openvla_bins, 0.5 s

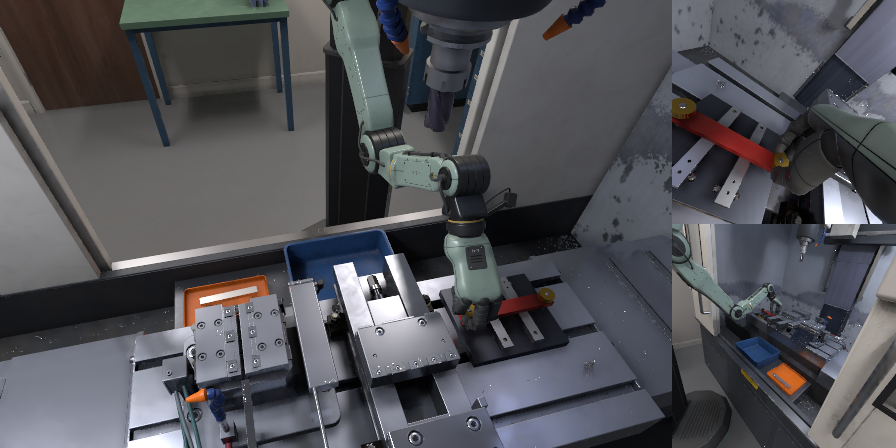R 255 162 831, -1 69 73, 15 72 -68, 20, tips 20 36 148, 30 75 149, 9 74 150, -14 52 67. Base. Camera 1730, 2 -69 -73

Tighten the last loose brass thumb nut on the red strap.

128 128 128 128 134 135 10 127 123 130 128 130 129 128 129 129 128 128 128 128 128 128
